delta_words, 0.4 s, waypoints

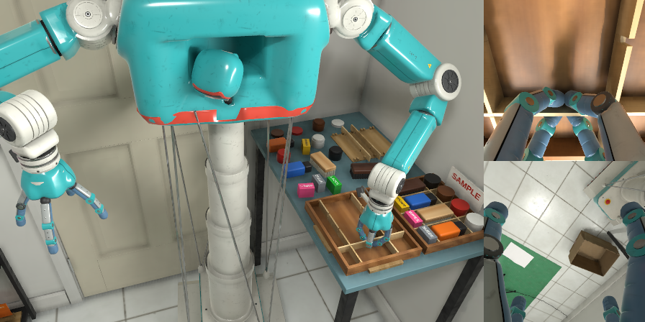R -331 535 528, 0 100 0, 99 0 13, 126, tips 0 -73 123, 72 0 123, 0 72 123, -72 0 123. L 349 842 740, 1 100 -2, 47 2 88, 6, tips 0 9 123, 9 0 123, 0 -10 122, -10 0 123. Base. Camera 864, 0 61 79, 100 0 0

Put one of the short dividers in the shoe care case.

R right 0 tipaway 0t500500500i500500500r500500500 L up 5 tipaway 0 open 26t500515500i515500500m500486500r486500500 B500500500
